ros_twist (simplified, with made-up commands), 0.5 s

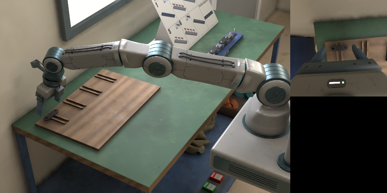R 782 309 67, 30 1 -95, 2 -100 0, 88. Base. Camera -253 1257 1058, 44 -69 -58, -85 -53 -2

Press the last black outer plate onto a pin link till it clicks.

twist: {linear: {x: 0.001, y: 0.006, z: -0.003}, angular: {x: -0.01, y: -0.01, z: 0.00}}
gripper: {position: 0.088}
cmd_vel: {linear: {x: 0.000, y: 0.000}, angular: {z: 0.000}}
